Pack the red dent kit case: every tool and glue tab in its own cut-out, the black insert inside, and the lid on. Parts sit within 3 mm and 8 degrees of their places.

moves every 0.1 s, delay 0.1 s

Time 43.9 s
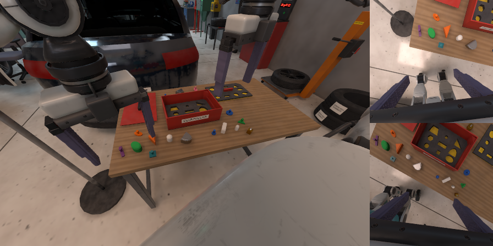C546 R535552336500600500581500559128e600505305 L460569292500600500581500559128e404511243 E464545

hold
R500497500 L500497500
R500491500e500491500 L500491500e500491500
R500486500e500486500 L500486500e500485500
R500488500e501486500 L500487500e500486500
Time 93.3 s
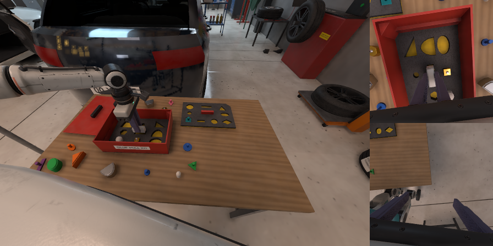C549 R607550262500600500596500470128e622504191 L442620339500600500496500400019e383534295 E517549

L500502499
hold
L500500500
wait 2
L500502500
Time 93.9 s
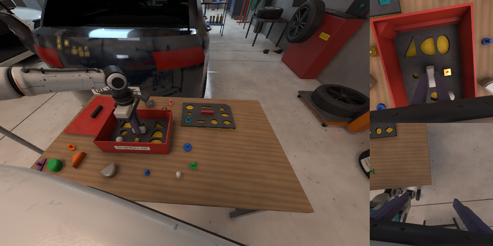C549 R607551262500600500596500470128e622503191 L442620339500600500496500400019e383535295 E517549

L500504500
L500506500
L500506500
L500505500
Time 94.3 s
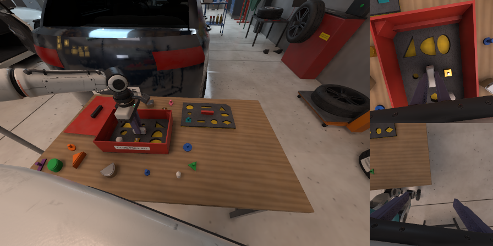C549 R607551262500600500596500470128e622504191 L442622339500600500496500400019e383535295 E517549

L500504500
L500503500
hold
hold
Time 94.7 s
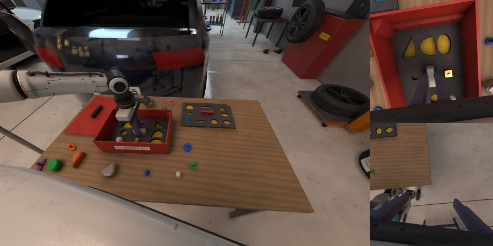C549 R607551262500600500596500470128e622504191 L442624339500600500496500400019e384536296 E517549

hold
L501504500
L500507500500500500514
L500505500500500500506
hold
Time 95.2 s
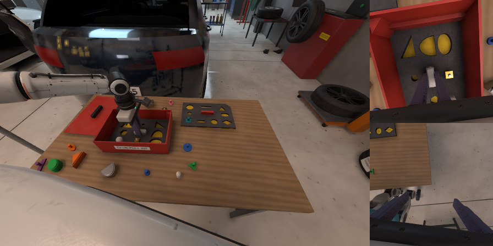C549 R607551262500600500596500470128e622504191 L442626339500600500496500400019e384536296 E517549

hold
hold
hold
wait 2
L500486500
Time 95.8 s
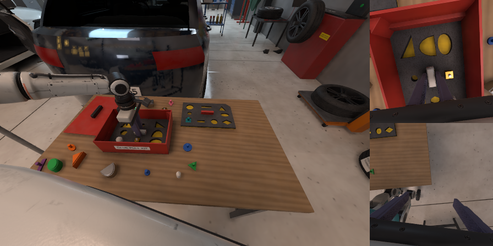C549 R607551262500600500596500470128e622504191 L442626339500600500496500400025e384536296 E517549

L500470498
L504461488500499502500
L508461476500497503521
L513470464500497503500
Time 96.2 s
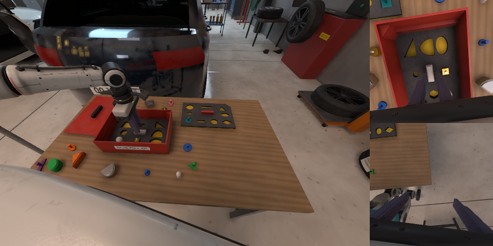C549 R607551262500600500596500470128e622503191 L443615336499600500496500400025e382534294 E517549

L515480456499498503500e500491499
L517489452499498503500e504492503
L518496449499498503500e508495507
L518504449499498503500e511497511
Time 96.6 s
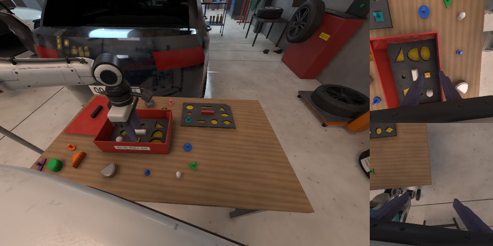C549 R607551262500600500596500470128e622503191 L449605319495600501500501400046e382530294 E517549

L518511451499498503500
L516520455499498503500
L513528462498498503500
L508528477498498502500
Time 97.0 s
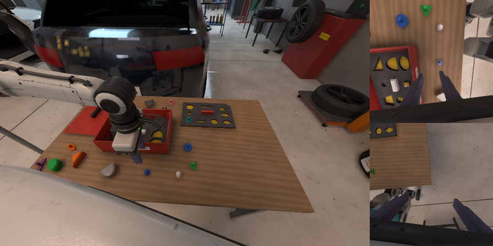C549 R607550262500600500596500470128e622503191 L456609298490599501503501400046e389530300 E517549

L503523491
L501515498
L500508499
L500503500
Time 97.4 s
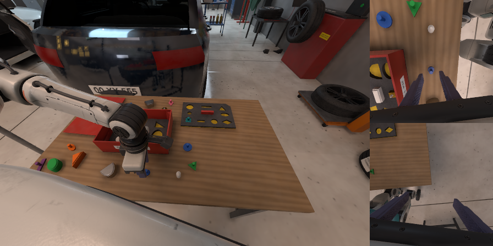C549 R607550262500600500596500470128e622503191 L459619291488599499505500400046e395534305 E517549

hold
hold
hold
hold
L500508500
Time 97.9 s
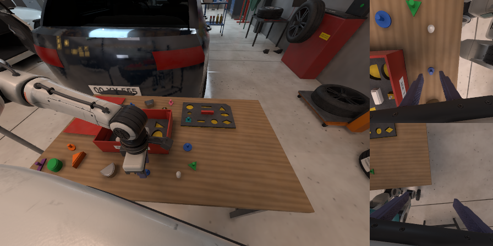C549 R607550262500600500596500470128e622503191 L459620291488599499505500400046e395535305 E517549

L500517500
L500518500
L500514500
L500508500501499500500
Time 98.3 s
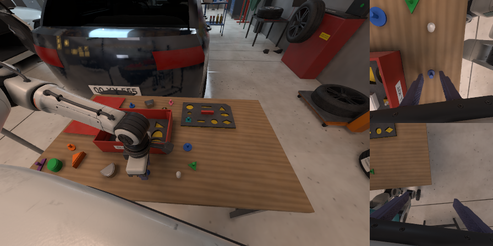C549 R607550262500600500596500470128e622503191 L459626291488599499505500400046e396538305 E517549

hold
L500500500500500500500
L500500500500500500460
L500500500500500500460
L500500500500500500460
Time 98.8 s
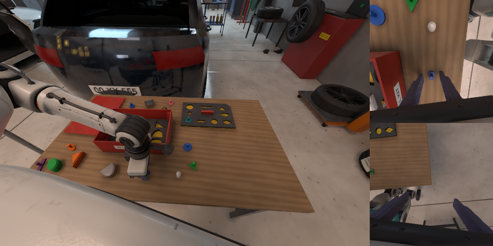C549 R607550262500600500596500470128e622503191 L459628291488599500506500400046e396539306 E517549

hold
L500500500500500500460
L500500500500500500480
hold
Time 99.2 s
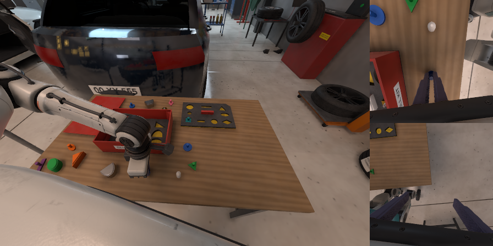C549 R607550262500600500596500470128e622503191 L459628291488599500506500400011e396539306 E517549

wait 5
L500486501500502500500e499489500
L501470502500504500500
L505460509500507500500
L510458518500511500500
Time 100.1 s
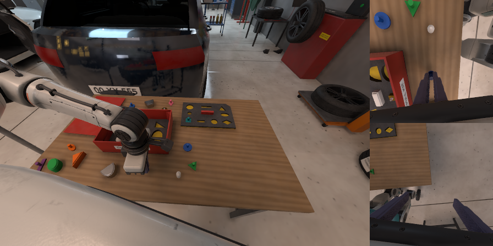C549 R607551262500600500596500470128e622503191 L459619292488599500501501400011e395535305 E517549

L515462529499513501500
L519470536499513501500
L523479542500512500500
L524486545501512500500e521489510
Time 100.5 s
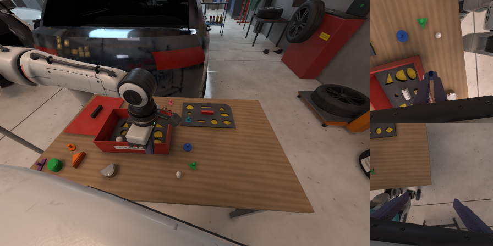C549 R607551262500600500596500470128e622503191 L466604306488599501483499402011e399527307 E517549

L524492546501511500500
L525497547501510500500
L525501547501510499500
L525504548501510499500
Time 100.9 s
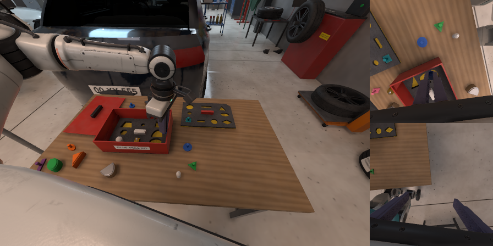C549 R607550262500600500596500470128e622503191 L477601326488599503467499406011e410524312 E517549

L525507547502510500500e532505510
L525509547502510500500e533503508
L525512546501510499500
L524515546501510499500
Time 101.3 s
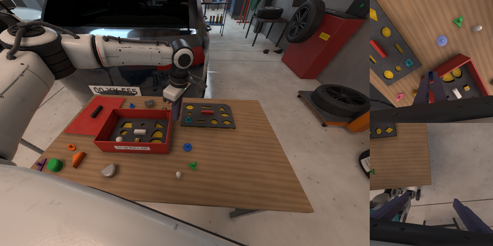C549 R607551262500600500596500470128e622503191 L488604346489599505453499412011e424527316 E517549

L524518545502511500500
L524521544502512500500
L522525541502513499500
L519528536502513499500
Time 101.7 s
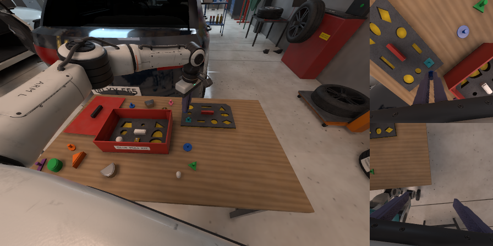C549 R607551262500600500596500470128e622503191 L499612365490599506438498421011e443534317 E517549

L512525525502512500500
L506519513502510500500
L502512506502506500500
L501507503
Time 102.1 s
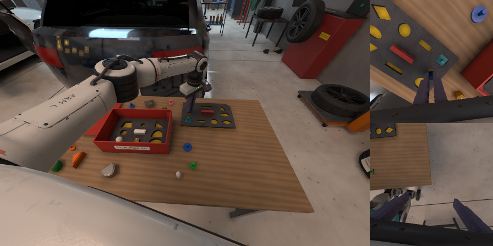C549 R607551262500600500596500470128e622503191 L503621374492599508426500433011e457542315 E517549

L501503502500501500500
hold
hold
hold
hold
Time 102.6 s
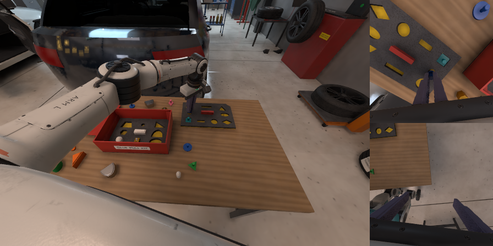C549 R607551262500600500596500470128e622503191 L504622375492599509425500434011e458543314 E517549

L499502500
L499505500
L499506500
L500506500
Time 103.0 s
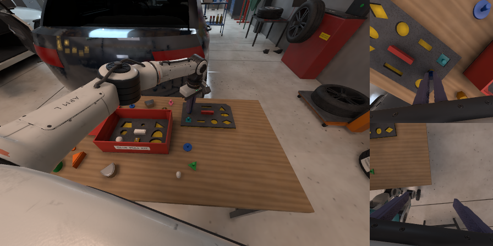C549 R607551262500600500596500470128e622503191 L503623375492599509425500434011e458544315 E517549

L500506500
L501505500
L500503500
L500501500
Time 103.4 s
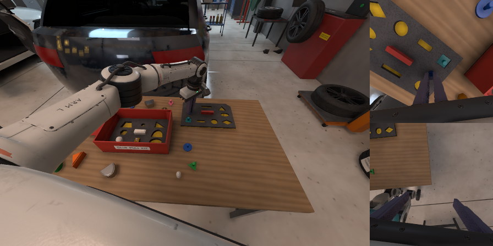C549 R607551262500600500596500470128e622503191 L504626375492599509425500434011e459545314 E517549

hold
hold
L500502500
L500503500500500500515
L500502500500500500509
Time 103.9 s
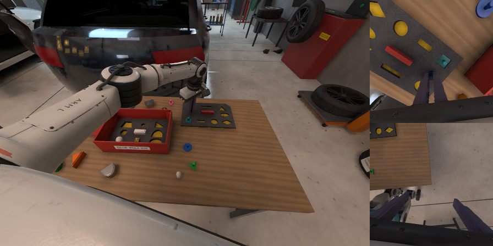C549 R607551262500600500596500470128e622503191 L503626375492599509425500434011e459545314 E517549

L500501500
hold
hold
hold
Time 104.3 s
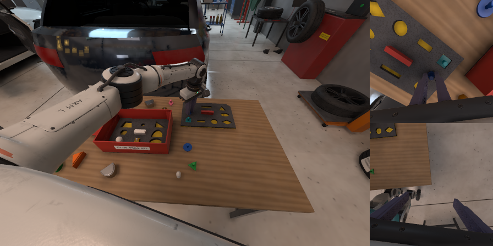C549 R607551262500600500596500470128e622503191 L503627375492599509425500434020e459546314 E517549

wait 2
L500490499500497500500
L499480497500494499500e492485505
L498477490500490499500
L497480480499486499500
